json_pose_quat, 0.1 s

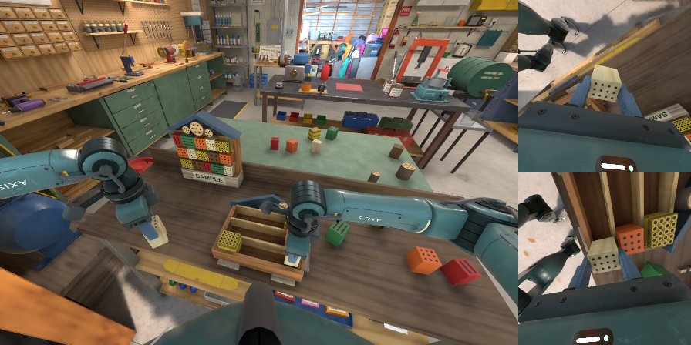R 358 -93 115, 6 -1 -100, 96 -26 6, 47. L 377 271 190, 1 0 -100, 86 50 0, 47. Base. Head 0 40. Camera 114 0 585, 77 0 -64, 0 -100 0
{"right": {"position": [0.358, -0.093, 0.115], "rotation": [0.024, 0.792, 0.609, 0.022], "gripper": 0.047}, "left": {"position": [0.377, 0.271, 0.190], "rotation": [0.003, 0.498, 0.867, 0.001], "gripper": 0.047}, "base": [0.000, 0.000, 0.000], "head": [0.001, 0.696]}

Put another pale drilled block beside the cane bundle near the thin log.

{"right": {"position": [0.357, -0.093, 0.110], "gripper": 0.037}, "left": {"gripper": 0.037}}
